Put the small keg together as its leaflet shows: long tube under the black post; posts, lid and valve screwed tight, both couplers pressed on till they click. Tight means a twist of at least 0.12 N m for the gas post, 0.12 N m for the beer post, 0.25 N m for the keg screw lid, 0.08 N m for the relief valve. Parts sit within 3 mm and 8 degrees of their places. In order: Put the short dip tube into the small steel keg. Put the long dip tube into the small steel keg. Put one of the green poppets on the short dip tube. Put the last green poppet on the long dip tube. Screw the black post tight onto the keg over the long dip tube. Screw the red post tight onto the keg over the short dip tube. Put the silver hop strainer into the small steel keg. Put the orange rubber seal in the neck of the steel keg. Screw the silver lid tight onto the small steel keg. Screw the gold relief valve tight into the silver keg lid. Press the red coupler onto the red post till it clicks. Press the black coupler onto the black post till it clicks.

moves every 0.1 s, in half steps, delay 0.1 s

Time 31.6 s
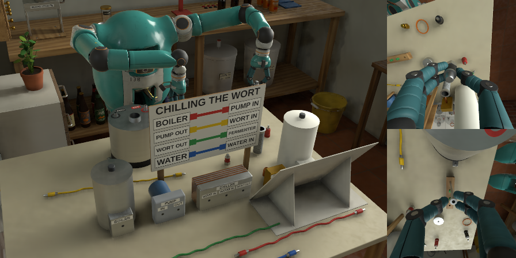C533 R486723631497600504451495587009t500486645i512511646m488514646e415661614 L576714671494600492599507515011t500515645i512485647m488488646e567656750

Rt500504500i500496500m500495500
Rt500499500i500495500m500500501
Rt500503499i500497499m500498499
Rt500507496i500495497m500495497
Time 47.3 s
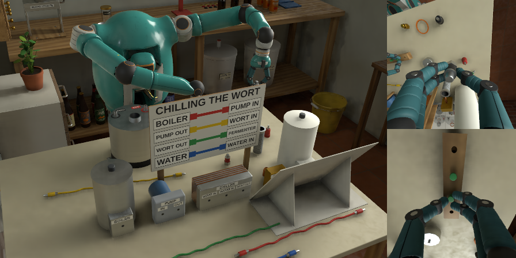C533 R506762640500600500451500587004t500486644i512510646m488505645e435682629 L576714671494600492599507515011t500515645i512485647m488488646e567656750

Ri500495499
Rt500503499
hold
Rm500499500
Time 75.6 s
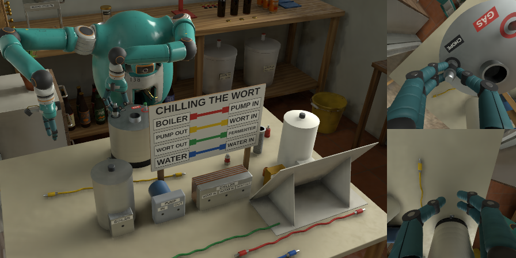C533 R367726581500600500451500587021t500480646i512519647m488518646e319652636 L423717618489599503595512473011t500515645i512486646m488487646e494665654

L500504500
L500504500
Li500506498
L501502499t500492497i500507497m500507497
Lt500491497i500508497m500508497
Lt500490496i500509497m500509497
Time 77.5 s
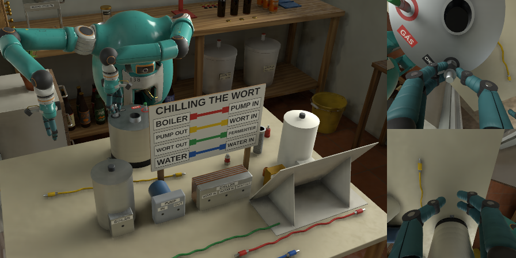C533 R367726582500600500451500587021t500480646i512519647m488518646e319652636 L422718618501600503466503406011t500515645i512486646m488488646e486663654

L497502500499606501500
L497502500499608501500
L497502500499608501500
L497502500499606501500
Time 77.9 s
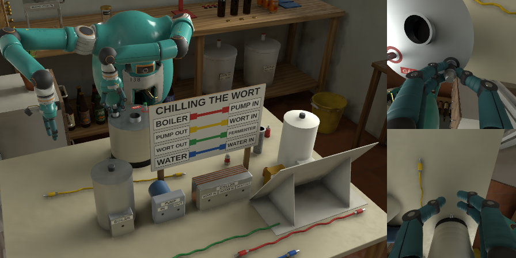C533 R367726582500600500451500587021t500480646i512519647m488518646e319652636 L422718618502600501410503457011t500515645i512486646m488488646e485663654

L497502500500606500500
L497502500500608500500
L499502501500606503500e507510499
L499504501500606503500
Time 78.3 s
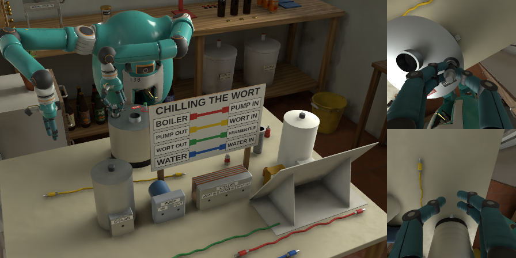C533 R367726582500600500451500587021t500480646i512519647m488518646e319652636 L422718619503600499406504533011t500515645i512486646m488488646e485663654

L499504501501608501500
L499502501501608501500
L499502501501608501500
L500502503501606501500
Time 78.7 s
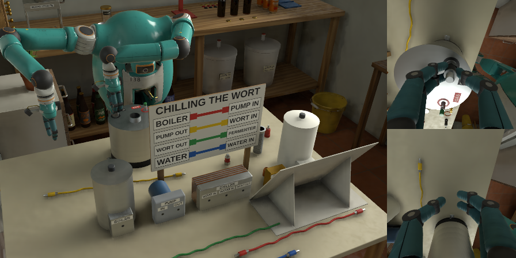C533 R367726582500600500451500587021t500480646i512519647m488518646e319652636 L422718619502600498456503590011t500515645i512486646m488488646e487664654

L501502501501606501500
L501502501500606500500
L501502501500608500500
L501500501501604501500
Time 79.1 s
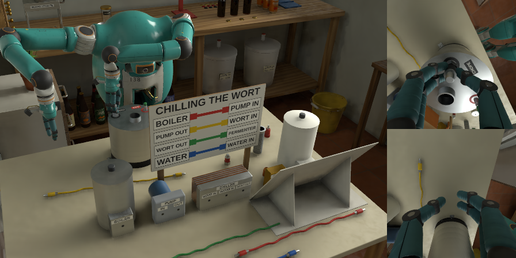C533 R367726581500600500451500587021t500480646i512519647m488518646e319652636 L422718619499600497532503595011t500515645i512486646m488488646e489664654

L500500503503570500500
L500500503501530499500
hold
hold
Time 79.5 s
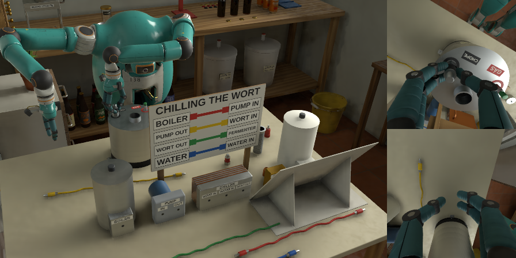C533 R367726581500600500451500587021t500480646i512519647m488518646e319652636 L422718619498600498568503573011t500515645i512485647m488488646e490664654

L500500500500500500500
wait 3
R500500500 Lm500509496
Lt500494497i500506498m500505498
L499502501501502499500t500501500i500499500m500499500
L499502501503502497500t500502500i500498500m500498500
L500502500504496496500t500503500i500497500m500497500
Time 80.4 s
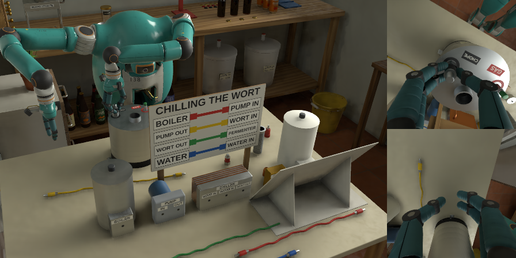C533 R367726581500600500451500587021t500480646i512519647m488518646e319652637 L422718619498600498568503573012t500516645i512485647m488487646e490665654

L497502500503460497500t500503500i500496500m500496500
L497502500501418499500t500505500i500495500m500493501
L499502501500398500500m500492501
L497500500500394500500m500494501
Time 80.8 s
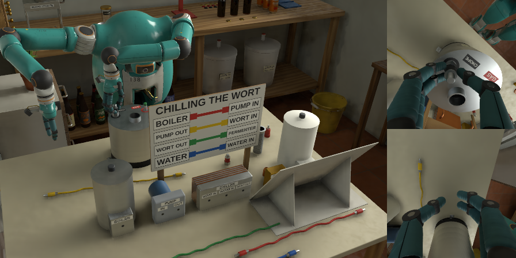C533 R367726581500600500451500587021t500480646i512519647m488518646e319652636 L422718619500600500544500590020t500519645i512481647m488484645e488664654

L497498500500396500500m500497501
L497500500500396500500m500500501
L499500499500394500500
L497500497500394500500m500501500
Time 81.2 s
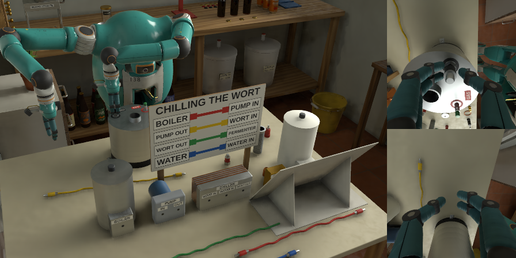C533 R367726581500600500451500587021t500480646i512519647m488518646e319652637 L422718619500600500468500595026t500522645i512479647m488478647e487663654

L499500499500394500500
L500502500500394500500
L500502500500394500500e500504500
L500500497500394500500
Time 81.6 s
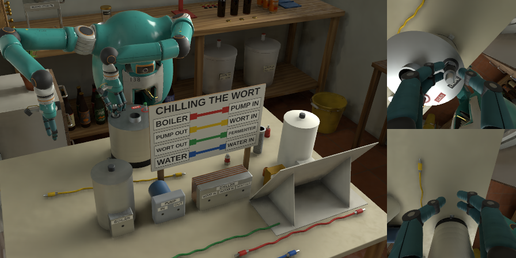C533 R367726581500600500451500587021t500480646i512519647m488518646e319652637 L421718618500600500411500545026t500522645i512479647m488479647e487663654

L500500497500396500500
L500500497500396500500
L501500499500394500500
L501498499500394500500
